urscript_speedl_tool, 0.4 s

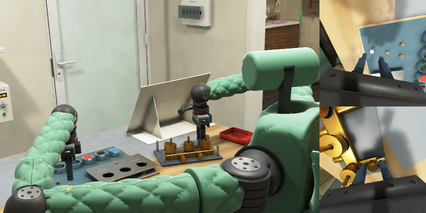R 157 685 1750, 0 100 0, -19 0 98, 37. L -333 649 1367, 0 100 0, -23 0 97, 35. Camera 737, -1 29 96, 100 3 0

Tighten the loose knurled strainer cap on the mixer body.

speedl(in_tool([0.001, 0.000, 0.001, 0.00, -0.01, -1.86]), a=5) # right
rq_move(168) # right
speedl(in_tool([0.000, 0.000, 0.000, 0.00, 0.00, 0.00]), a=5) # left
rq_move(173) # left
